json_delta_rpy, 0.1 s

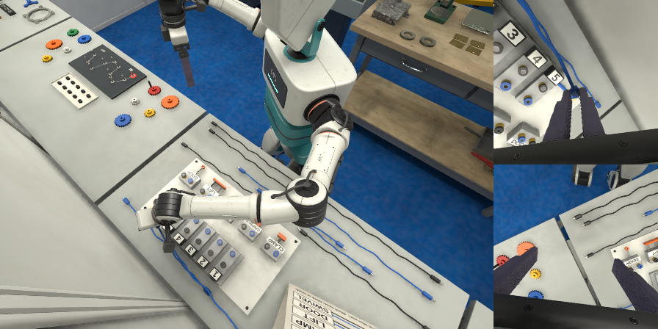R 418 -137 1176, 0 0 -100, 0 100 0, 128. L 632 308 997, 37 -25 -90, 93 11 35, 14. Base. Camera 430 606 1767, -15 -47 -87, -96 29 0

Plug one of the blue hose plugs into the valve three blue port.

{"left": {"position": {"x": 0.4, "y": -0.1, "z": 0.7}, "grip": 0.00}}
